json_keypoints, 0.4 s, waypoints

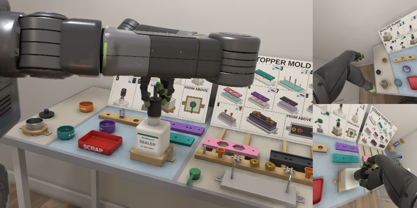R 356 -409 183, 0 0 -100, 57 -82 0, 34, tips 15 22 124, 24 71 125, 6 71 125, -10 40 64, -21 39 58. L 498 -81 471, 0 0 -100, -100 0 0, 96, tips 15 12 123, 21 -106 124, 4 -106 125, -13 -107 122, -28 -104 102. Camera -523 -413 516, 93 0 -36, 2 -100 5
{"right": {"points": [356.8, -408.6, 302.8, 340.9, -386.7, 182.8, 371.8, -430.8, 182.8], "thumb": [14.9, 22.0, 124.1], "index": [24.1, 71.2, 125.2], "middle": [6.1, 70.7, 124.8], "ring": [-9.9, 40.2, 64.0], "little": [-21.3, 39.4, 58.1]}, "left": {"points": [498.2, -81.4, 591.3, 439.6, -80.9, 471.6, 555.6, -80.9, 471.1], "thumb": [15.0, 12.0, 123.1], "index": [21.1, -105.6, 124.2], "middle": [4.0, -106.2, 125.3], "ring": [-12.6, -106.9, 121.5], "little": [-28.1, -104.4, 102.2]}}

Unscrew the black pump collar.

{"right": {"points": [357.1, -408.3, 303.5, 343.3, -394.7, 183.5, 370.0, -421.9, 183.4], "thumb": [17.7, 51.4, 115.1], "index": [22.3, 56.1, 121.2], "middle": [6.2, 56.7, 119.8], "ring": [-9.9, 40.2, 59.3], "little": [-20.3, 40.4, 55.1]}, "left": {"points": [498.2, -81.4, 591.3, 439.8, -81.0, 471.5, 555.8, -80.9, 471.1]}}
